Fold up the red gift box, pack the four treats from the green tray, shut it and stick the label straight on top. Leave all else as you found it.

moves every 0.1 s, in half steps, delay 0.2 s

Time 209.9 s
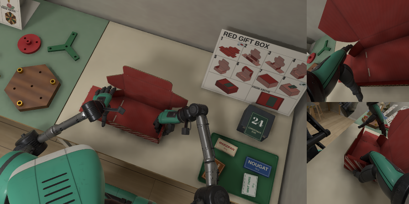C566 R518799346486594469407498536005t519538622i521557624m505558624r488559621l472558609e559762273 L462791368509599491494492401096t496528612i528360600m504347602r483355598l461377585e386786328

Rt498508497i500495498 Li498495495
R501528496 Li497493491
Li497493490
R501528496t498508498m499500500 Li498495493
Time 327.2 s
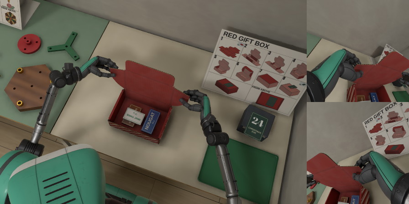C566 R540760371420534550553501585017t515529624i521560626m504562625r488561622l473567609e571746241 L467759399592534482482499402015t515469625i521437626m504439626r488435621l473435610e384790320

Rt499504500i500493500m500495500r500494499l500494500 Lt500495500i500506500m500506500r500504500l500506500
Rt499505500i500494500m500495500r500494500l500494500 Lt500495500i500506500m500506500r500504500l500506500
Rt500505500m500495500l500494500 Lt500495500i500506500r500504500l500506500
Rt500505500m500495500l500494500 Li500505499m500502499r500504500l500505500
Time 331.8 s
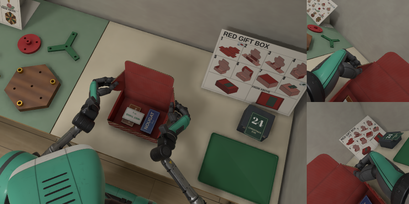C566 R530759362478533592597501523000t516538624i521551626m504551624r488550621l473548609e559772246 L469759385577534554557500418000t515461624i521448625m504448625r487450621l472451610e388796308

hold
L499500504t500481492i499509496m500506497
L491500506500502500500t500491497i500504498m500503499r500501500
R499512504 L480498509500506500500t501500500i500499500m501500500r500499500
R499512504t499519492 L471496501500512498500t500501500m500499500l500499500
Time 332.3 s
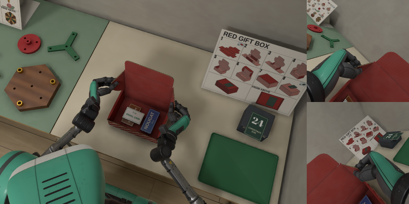C566 R530759362478533592597501523000t516538624i521551626m504551624r488550621l473548609e559772246 L469759386577534553557500418000t515461624i521448625m504448625r487449621l472451610e387796308

L467496492500518498500t500501500i500498501m500498500r500499499l500498500
L465498492501526496500t500501499i500497500m500498499r500498499l500497500
L465500500501532496500t500502500i500496500m500497500r500497500l500496500
L467500514501536494500t500508500i500491500m500490500r500489500l500489500e402458505
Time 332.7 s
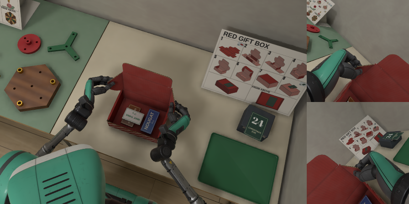C566 R530760362478533592597501523000t516538624i521550625m504551624r488551621l473549609e559772246 L463758385583533546549500413002t515464625i521446626m504446626r487447621l472450610e376794306

R499512504 L470500529501538492500t500513500i500486500m500488499r501489500l499481500e403444518
L476504543501538492500t500517500i500484500m500484500r501486500l500478500e409434531
L481504548501540492500i500486500m500487500r500485501l500486500
L491506553501540492500m500490500l501490499
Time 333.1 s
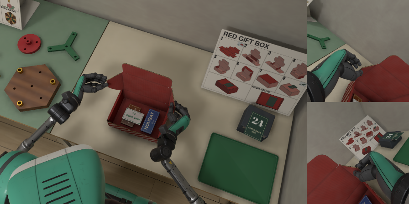C566 R530760362478533592597501523000t516538624i521550625m504551624r488551622l473549609e559772246 L457758387593529523525499403022t515472624i521435626m504436625r487437621l471435610e357784309

Rt498519493r500498499 L496506556499538492500m500495500r500493500
L500506557499534492500e470412564
L500506557499528494500e503452553
L510506548499526494500e533500540
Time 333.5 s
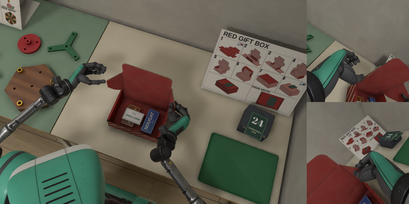C566 R530760362478533592597501523000t516538624i521550625m504551624r488551621l473549609e559772246 L456759396597523497497499400043t515482624i521424626m504424625r487424622l472422609e346766321

L524508535499524494500e553530534
L538504515501518494500
L545502498500512498500
L542500481
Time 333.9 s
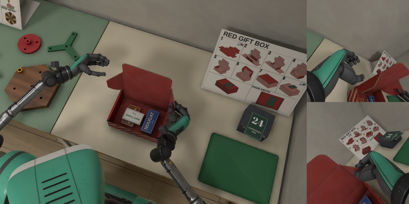C566 R530760362478533592597501523000t515538624i521550625m504551624r487551621l473549609e559772246 L459759404596518479479499402044t515483624i521424626m504424625r488423621l472422609e354769328

L533498471498502500500
L529500464
L527498464
L529500464500500500500
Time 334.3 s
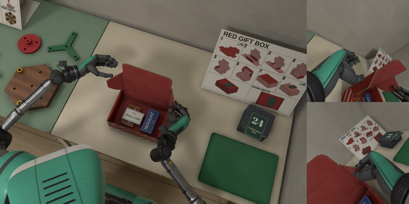C566 R530760362478533592597501523000t515538624i521550625m504551624r487551621l473549609e559772246 L467759399595517475475499403044t515483624i521424626m504424625r488423621l472422609e356769329

L534500467
L539500474t501501500
L544500479t501502500
L537500488
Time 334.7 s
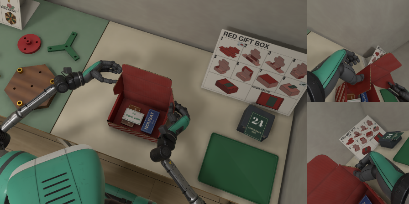C566 R529760362478533592597501523000t515538624i521550625m504551624r487551621l473549609e559772246 L473759392595517475475499403042t514481624i521424626m504424625r488423621l472422609e356769330

R501512504
Rt497519493
Lt502501501
Li500501500m500501500l500502500
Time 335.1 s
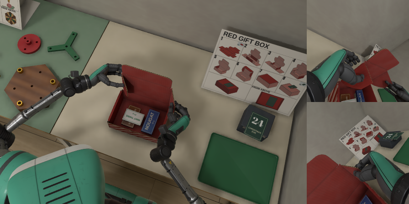C566 R530760362478533592597501523000t515538624i521550625m504551624r487551621l473549609e559772246 L478759390595517475475499403044t514482624i521424626m504424625r488423621l472422609e359770331

L502502490500496500500t501500500i500506500m500505500r500505500l500506500
L497500471498492502500
L501500470i500506500m500505500l500506500e488506486
L511500486498500500500i500506500m500505500r500505500l500506500
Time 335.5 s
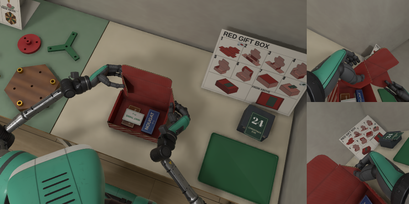C566 R530760362478533592597501523000t515538624i521550625m504551624r487551621l473549609e559772246 L478759387596518477477499403039t515483624i521428626m504428625r488427621l472426609e358771329

L520500500498508500500i500501500m500505500l500505500
L521502508498510500500m500505500r500504500l500505500
L517502509500510500500m500505500r500504500l500505500
L512502510500510500500m500505500r500504500l500505500
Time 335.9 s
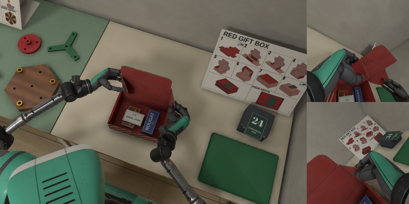C566 R530760362478533592597501523000t515538624i521550625m504551624r487551622l473549609e559772246 L481759386595517473473497404035t515483624i521431626m504434625r488432621l472433609e359770331

L510500512500508500500m500505500r500504500l500505500
L508500512500506500500m500505500r500504500l501505500
Lm500506500r500504500l501505500
Lm500506500r500504500l500505500
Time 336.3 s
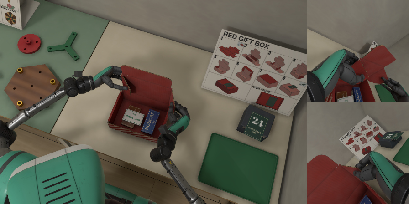C566 R530760362478533592597501523000t515538624i521550625m504551624r487551622l473549609e559772246 L482758387593517468468498405034t515484624i521430626m504439626r488437621l472439609e361769333

L502500502500500500500t501491499i500504499m500501499r500503500l500499500
Lt501487499i500506499
Lt501485498i500507498m500501498r500502500l501498500
Li500505499m500505498r500503500
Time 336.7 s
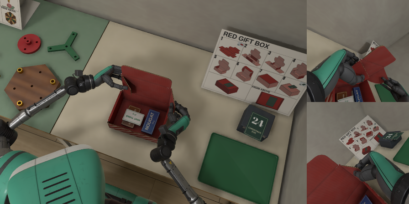C566 R530760362478533592597501523000t515538624i521550625m504551624r487551622l473549609e559772246 L482758387593517468468498405029t515481624i521434625m504441625r488440621l472440609e361769333

Lt500490498i500505499m501507498r500503499
Lt500492499m501508498r500504499
L501504504t500491499i500504500m501508498
Lt501490498i500504499m500508497r500503499
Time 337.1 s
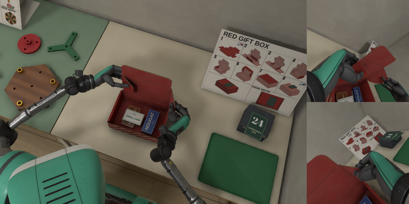C566 R530760361478533592597501523000t515538624i521550625m504551624r487551622l473549609e559772246 L482758387593517468468498405016t515473623i521440624m504443625r487442621l473440609e361769334

Lt500489497i499505499m500508497r501503499
Rt496519492m500498500r501497499 Lt500489497i499505499m500509497r501503499
Lt500489497i500504499
Lt500489497i500504499m501510496r500501500
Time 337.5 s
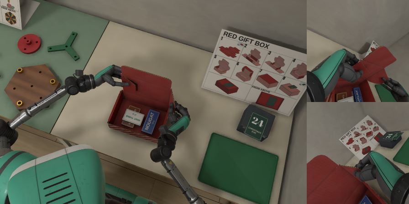C566 R530760361478533592597501523000t515538624i521550625m504551624r487551622l473549609e559772245 L482759387593517468468498405006t515467622i520445623m504447624r488445621l473440609e362769334

Lt501488497i500505499m501510496
L500506502t501487496i500505499m501511496r500501500
L500508502t501485495i500506498m500512495
L502510500t501483494i500507497m500513494
L502510500t501481493i499508497m500513494
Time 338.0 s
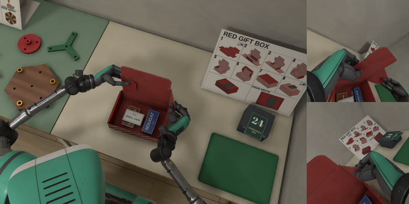C566 R530760361478533592597501523000t514538624i521550625m504551625r488551622l473549609e559772245 L482759388593517468468498405003t516466623i521448623m505448626r488446621l473440609e362770333

Lt501480493m502513494l500501500
R501512506 Lt501478492i499508497m504514494r500501500
hold
Lt501476490i500509496m504514492
R501510504t498514495i499492497r500498499 L502512500
R507506495498494498500t499504499i500498500m500499500r500499500 Lt501475490i500510496m504515492r500502499l500501500
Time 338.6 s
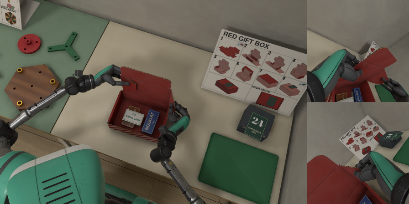C566 R530760361478533592597501523000t514538624i521550625m504551625r488551622l473549609e559772245 L482759388593516468468499405002t515466623i520449623m501449626r488447621l473441609e362770333

R513500486499486496500t500499500i500501500m500501500r500501500l500501500
R517498475501480496500t500499500m500502500r500501500l500502500
R520494465502476498500t500498499i500501500r500502500l500503500
R524496468504472501500t500498500i500502501m500503500r500503500l500503500e536386421
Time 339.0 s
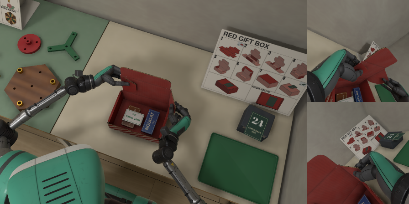C566 R531760359471534590595499531002t514536625i522552626m504553625r488552622l473549609e563765238 L482759388593516468468499405002t516467624i522450623m502450626r488448620l473442609e362770333

R528500481504466503500t500494500i500509501m500507500r500508499l500506500e524388433
R533502498504462503500t500489500i499515499m500512500r500510500l499516501e513412449
R539504511505462505500t500485500i499516499m500512500r500513500l499519501e505448472 Lm504515491l500501500
R543502522507462505500t500485500i500518498m500513500r500516500l500520501e503472492
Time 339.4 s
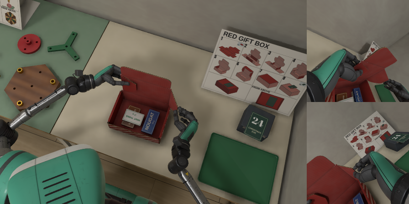C566 R535760354454532583588499548010t514532624i522557627m504557625r488557621l473554609e568744224 L482759388593516468468499405002t515467623i522450623m502450626r488448620l473442609e362770333

R540500525507464505500t500491500i500512499m500512500l500513500e508474512
R526496523506474503500t501497500r500509500l501508499
R515500517504484503500
R512500514502488502500 Lt500474490i498510495m503515491r500501500l500501500
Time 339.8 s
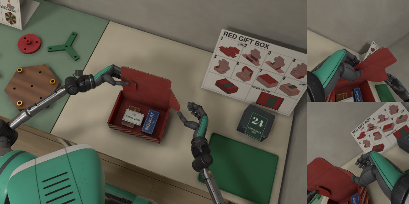C566 R542760358432526569571499570043t515517624i521576626m504574625r488575622l472577610e570738225 L482759388593516468468499405002t516467623i522450623m503450626r488448620l473443609e362770333

R512502512502490502500l500501500
R512500514502490500500
R510502514500490502500 Ll500501500
R514498515502488502500 Lt499475490r501502499
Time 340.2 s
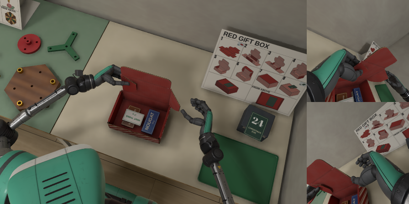C566 R544760360427524564566499575044t515517624i521576626m504576625r488577622l473579609e571736229 L482759388593516468468499405002t516466624i521449623m503450626r488448621l473444609e362770333

R517500521502484502500
R519502532502478502500
R510502538502476502500
R495504538501478504500
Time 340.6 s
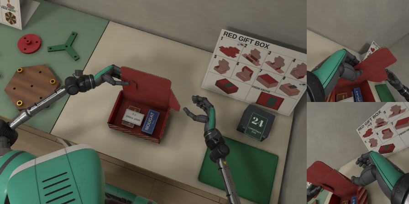C566 R547759365419522555556499583044t515517624i521576626m504576625r488577622l473579609e572736235 L482759388593516468468499405002t515466624i521450623m503450626r488448621l473444609e362770333

R480502531501484504500
R468500523502490502500e501504531
R459502511e501494516
R458500499502498500500e501490504
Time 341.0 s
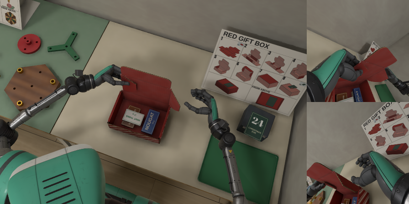C566 R543760371412519544545499589044t515517624i521576626m504576625r488577622l473579609e573740244 L482759388593516468468499405002t515466624i521450623m503450626r488448621l473444609e362770333

R457502490
R457500488 L502512498
R455500490
R454500496t500499500 L502510498
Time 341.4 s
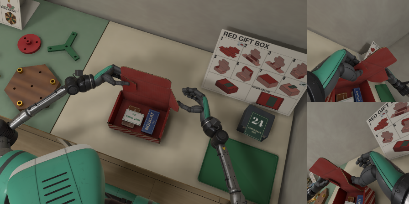C566 R536760370412518544544498590043t515518624i521576626m504576625r488577622l473579609e573739244 L482759388593516468468499405002t515466624i521450623m503450626r488448621l473444609e362769333

R453500504
R453500512t500496501e501498518
R463498512t500496501
R481498507t500496501
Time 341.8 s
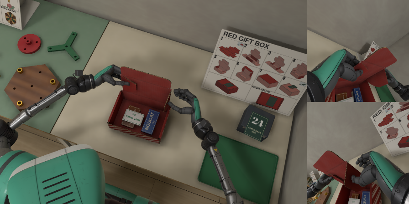C566 R527760370412518544544499590042t515520624i521576626m504576625r488577622l473579609e573739246 L482759388593516468468499405002t515466624i521450623m503450626r488448621l473444609e362769333

Lt498475490r500501500l500501500
R500502502
Rt501500500
R496500499t500506500i500494500m500496501r500495500l500495500
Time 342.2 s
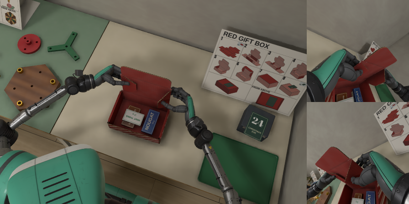C566 R523760371412518544544498590046t515515625i521576626m504576625r488577622l473579609e573739247 L482759388593516468468499405002t515466624i521450623m503450626r488448621l473445609e362769333

R489496496500498500500
R484494497502494500500t500507499m500495500r500495500l500495500
R483496505502492500500t501506500i500494500m500494500r500494500l500495500
R483498513500490500500t501505500i500499500m500497500r500499500l500495500
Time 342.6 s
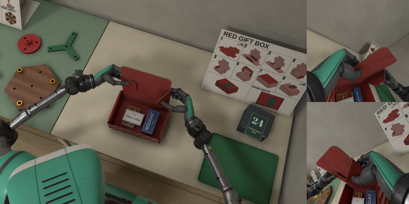C566 R522759370411518542543498590037t514521625i521572626m504572626r488573622l473574609e573739247 L482759388593516468468499405002t515466624i521450623m503450626r488448621l473445609e362769333

R485498516500490500500t502504499i500497499m500499499r500499500l500494500
R489498516500490500500t502514496i500493498m500498498r500497499 Lt498476490i499511494m502516490r500502499l500501500
R495498515500490500500t502506498i500496499m500499499r500498499l500498500
R498498514500492500500i500497500m500498500l500498500
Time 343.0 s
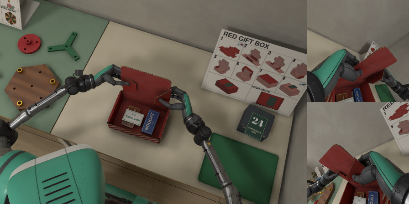C566 R519759373408518535535498594025t514528623i521566625m504569624r487569621l472567609e573738252 L482759388593516468468499405002t515466624i520449623m504450626r488448621l473446609e362769333

R502500513500494500500t501502500l500498500
Ri500499500
R501500504t501504500i500499500m500499500l500498500
R500500500i500498500m500498500
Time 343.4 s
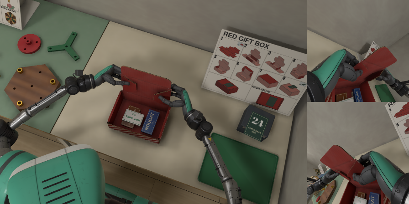C566 R518759375407518531532498595024t514527623i521565625m504567625r487568621l472566609e572738255 L482759388593516468468499405002t515466624i520449623m504450626r488448621l473446609e362769333

Rl500498500
Rt501505499i500498500m500498500
Rt501505499i500498500m500498500l500498500
hold
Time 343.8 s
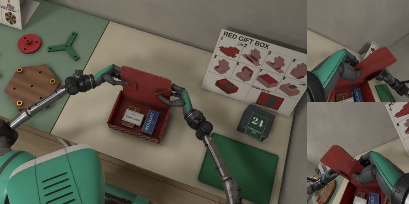C566 R518759374407518532532498595021t515529624i521563625m504566625r487568621l472564609e572738255 L482759388593516468468499405002t515466624i520449623m504450626r488448621l473446609e362769333

Rt501505499
Rt501505499i500499499m500499500l500499500 Lt497476490i500511495l500501500
Rt501506499i500498499m500499500
R502500498502502502500t501507499m500498500l500499500
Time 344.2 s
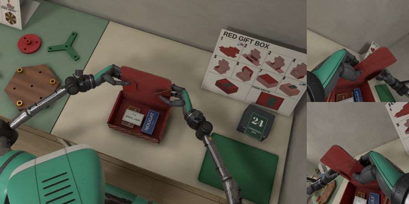C566 R518759374407518532532498595018t515530624i521561624m504564625r487568621l472562609e572738255 L482759388593516468468499405002t515466624i519449623m504450626r488448621l473447609e362769333

R502502498501502504500t501508499i500497500
R504502503501500504500t501508498i500496499l500499500
R503500507502498502500t501509498i500494499m500498500l500498500
R503500505t501509497i500494498m500497499
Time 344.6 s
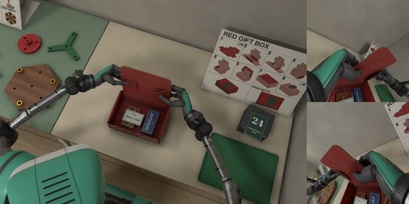C566 R518759374407516532532498595013t515533624i521561625m504562625r487568621l472561609e572739254 L482759388593516468468499405002t515466624i519449623m504450626r488448621l473447609e362769333

Rt501510497i500494498
Rt501510497i499494498m500497499r500499500l501498500
Ri499493498
Rt500509497i499493498m500498500
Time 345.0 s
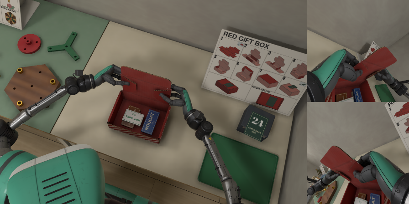C566 R518759375406516532532497595005t516538622i521558624m504559624r487568621l472559609e572740255 L482759388593516468468499405002t515466624i519449623m504450626r488448621l473447609e362769333

R502500498502498498500t500510496i500491497m500497499r500499500l500499500 L501512496502502502500t496477491l500501500
R498502487509490494500t501512496i500490497r500499500 L497510485513508498500
R494502477518482489500t501513495m500497499l500499500 L492508476523514496500
R493504472525482486500t501515494i499490496m501497499r500499500 L489508470532518493500t496478491i501510495
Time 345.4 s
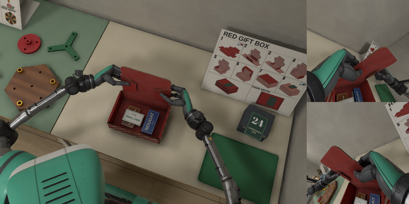C566 R518759374406516530529494595004t515539622i521557624m504558624r488567621l473557609e572740255 L482759387593517467466502406002t515466624i519450623m504450626r488448621l473448609e362770333

R493506470529484485500t501516494i499488496m501496499r500498500l500499500 L489510470534516492500
R493510470531486485500t501517493i499488495l500499500 L489512470534514492500
R491512470533488486500t501519492m500496498r500498500 L489514468536512492500
R491514472533492486500t501520491i499486494m500495498r500498500l500499500 L489516468536510492500t496479491m501514491
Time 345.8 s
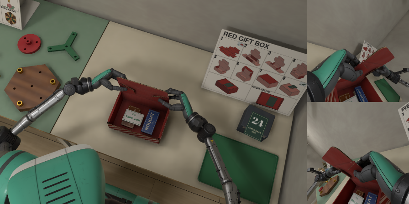C566 R516760368405521522517474595003t516538623i521556625m505557624r488565621l473556609e572744253 L480759381590520461457525413002t515467624i522450623m504450626r488449620l473448609e363777327

R493516472533494486500t501521491 L489520470536508490500
R493518472533494486500 L489522472538508490500
R492520474533494486500t501522490r500498500l500499500 L489524472538506490500
R494522477533494486500 L488526474538506492500
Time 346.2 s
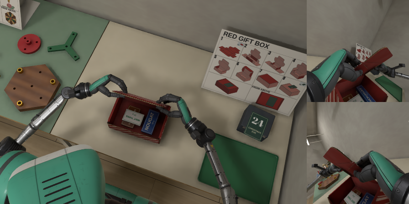C566 R514762362406526523508451587003t515538623i520556624m504556624r488563621l472555609e571748250 L478762374589524462455549426002t515467624i522450623m504450625r488450620l473448609e367785318

R494522477533496486500 L490528476538506492500
R492522476533496486500i500486494m500494498r500498500 L490530478538504490500
R493522481531496487500 L489530480534504492500
R496514489520496491500 L492522490521502496500
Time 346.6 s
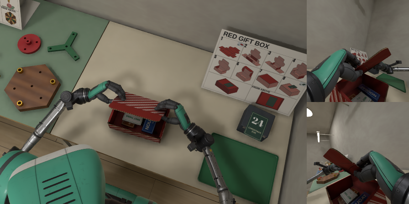C566 R513767357408529527500432574003t515538623i519556624m504556624r488562621l472555609e569752248 L476766369590528466457570443002t515467624i522450623m504450625r488450620l473448609e372792310

Rt503523490r500498500 L496512499
hold
Lt497478492m501513493
Ri501486495r500498499 L495508503t497484495i498507497m500509495
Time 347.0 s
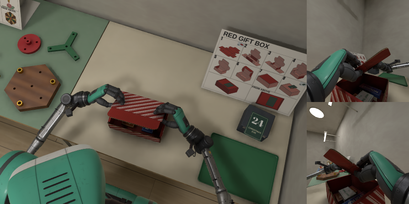C566 R512769355409530528496426567003t514538623i519555624m504556624r488559621l472555609e569753248 L475768367590529468458576450002t515467624i522450623m504450625r488450620l473448609e374793307

L490510498506496501500t499495499i499502499m500503499
L482514497508494499500t500501500i500499500m501500500r500499500l500499500e487502481
L475510504506494499500t500502500i501499500m502499500r500498500l500498500
R502498498 L466504510i501500499m501500498r500498500l500497500
L457498515t500502499i500500499m501500498r500498500l500497500
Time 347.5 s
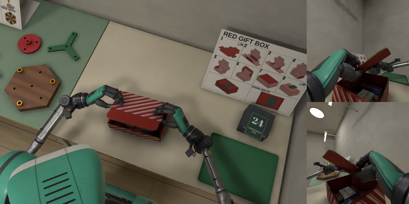C566 R512769355409530528496426567003t515538623i521555625m504556624r488557620l472555609e569753248 L473770367592529472460578452008t515469624i522446624m504446627r488448620l473447609e373794305

L448496517t500505499i500496499m501494498r500491500l500492500
L441492524t500510500i500485501m500486499r500489500l500485500
L441488526498498500500t500514501i499480502m500483500r500485501l500481501
L451484526498494502500t500516501i499478502m499482501r500483502l499480501
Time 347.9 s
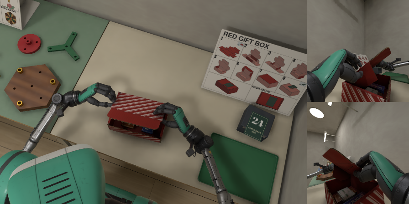C566 R512769355409530528496426567003t515538623i521555625m504556624r488557620l472555609e569753248 L463769371592529473461578452019t515475624i523441623m505441624r488441620l473439609e369792304

L468480523494492509500t500510500m500485501l500485500
L493476519493490519500t500504500m500489500r499488500l500491499
L514472515491488527500i499498500r499492500l500496499e445452537
L529470511491486531500i499499500e436436550
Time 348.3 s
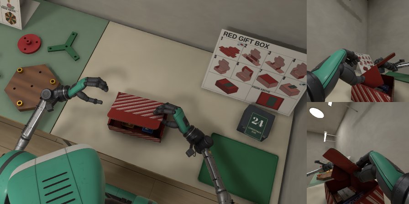C566 R512769355409530528496426567003t515538623i521555625m504556624r488557620l472555609e569753248 L456765376591534476458574447053t515489624i522420625m504421625r488423622l473418610e363789306

L535468510488484532500r500498500e436420562
L537468509488484534500e445408572
L535468506490484535500
L536468502492484535500
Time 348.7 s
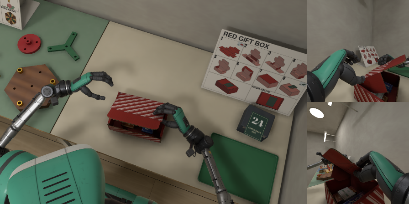C566 R512769355409530528496426567003t515538623i521555625m504556624r488557620l472555609e569753248 L463759378581555482448556436054t515488624i521419625m504418625r487418622l472416609e351773319

L537470496496484534500
L541474485502486535500
R500500500 L543478473506488536500
L545480465510490536500
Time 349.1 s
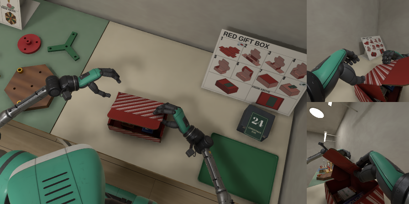C566 R512769355409530528496426567003t515538623i521555625m504556624r488557620l472555609e569753248 L471755376567573488442542430055t515488624i521419625m504418625r487418622l472416609e351761331

L548480460512490537500
L550482458512490537500
L548482458512492537500
L546484455514492535500
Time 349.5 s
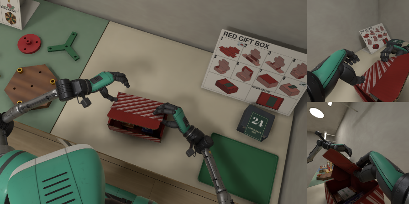C566 R512769355409530528496426567003t515538623i521555625m504556624r488557620l472555609e569753248 L478752370550587497438533428055t515488624i521419625m504418625r487418622l472416609e365759343

L545486451514492533500
Rt501523490m500494496 L544488447515494529500
L545490443516494525500
L543490441517494521500
